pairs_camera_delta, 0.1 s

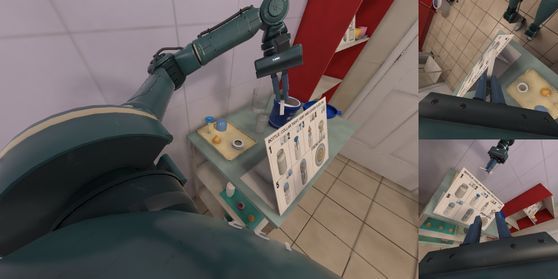R 405 102 167, -22 -47 86, 38 -85 -37, 30. L 217 -126 416, 32 87 37, -82 6 56, 9. Base. Head 51 44. Camera 537, 0 -72 -69

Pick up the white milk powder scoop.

R: position x=-4 y=-37 z=+21 rotation rx=+2.4 ry=-8.5 rz=+14.1 | L: position x=+34 y=-7 z=-45 rotation rx=-3.5 ry=-4.9 rz=-6.6 grip=-3 | base forward=+0 left=+0 turn_left=+0.0
